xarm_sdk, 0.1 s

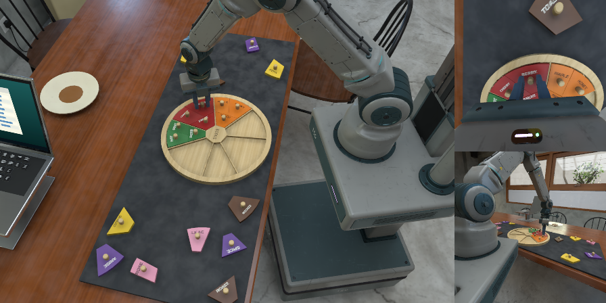R 481 -245 772, 0 0 -100, -99 -10 0, 24. Base. Camera 500 556 1661, -7 -56 -82, -99 13 -1
arm.set_servo_cartesian([481.5, -245.3, 771.7, -179.9, 0.0, -84.3])
arm.set_gripper_position(189)
base.move(0.0, 0.0, 0.0)

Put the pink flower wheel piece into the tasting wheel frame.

arm.set_servo_cartesian([481.5, -245.3, 782.6, -179.9, 0.0, -84.3])
